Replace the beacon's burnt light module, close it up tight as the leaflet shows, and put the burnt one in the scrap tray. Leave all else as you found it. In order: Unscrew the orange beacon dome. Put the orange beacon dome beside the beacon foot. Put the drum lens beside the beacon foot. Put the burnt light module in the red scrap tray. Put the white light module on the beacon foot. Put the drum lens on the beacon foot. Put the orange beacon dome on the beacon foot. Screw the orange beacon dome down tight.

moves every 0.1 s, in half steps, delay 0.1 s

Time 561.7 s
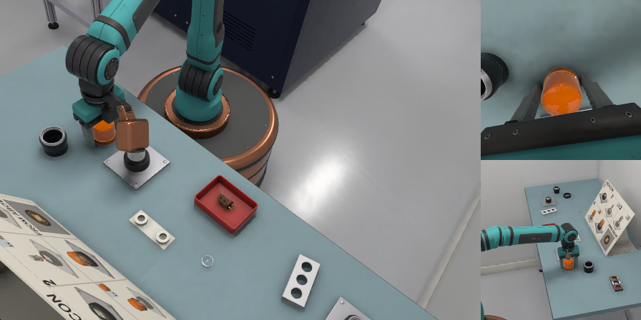C552 R452714422500600500562500578069

R501498506
R501498506500500500494
hold
R501498503500500500494
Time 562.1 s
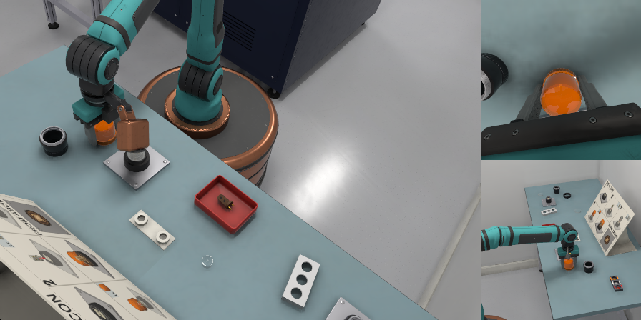C552 R452714423500600500562500578058

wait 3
R501498503500500500494
hold
hold
R502496501
R502492501
R502486501
R501482503
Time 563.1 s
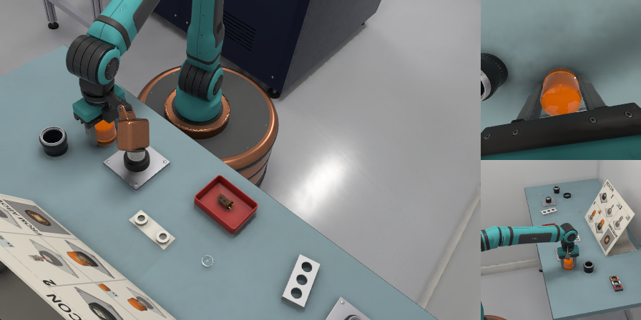C552 R452714423500600500562500578056

R499476502
R499474502499498502500
R500466500500488500500
R502462501500474500500
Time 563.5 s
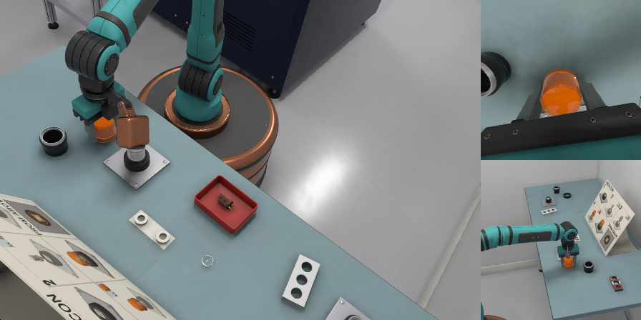C552 R452711423500600500562500579056

R502458501500464500500
R501456503500458500500
R499456502500456500500
R499454502500454500500
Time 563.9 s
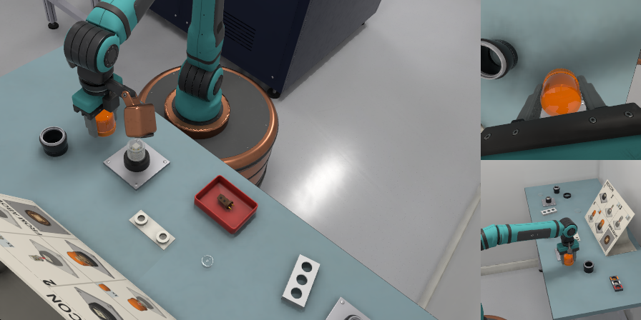C552 R452705422500600500548500588056

R501456503500454500500
R503454502500454500500
R507456500500456500500
R511460495500456500500
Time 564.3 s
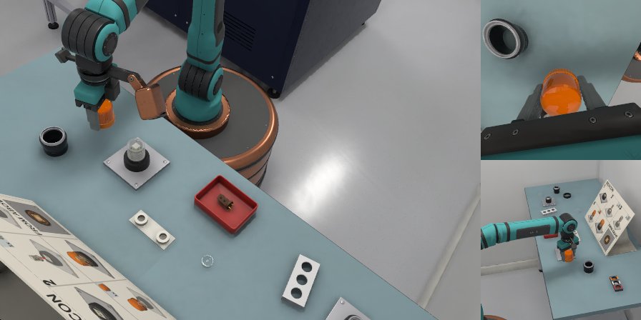C552 R452698422500600500523500597056

R515464488500456500500
R520468484500454500500
R525474480500454500500
R528480480500454500500
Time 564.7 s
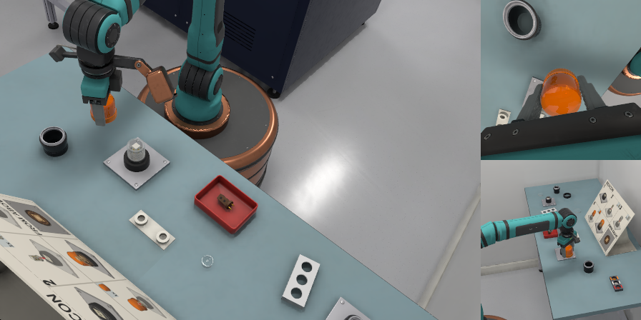C552 R454692421500600500498500600056

R530486479500454500500
R530492479500456500500
R531494478500456500500
R531496478498456499500
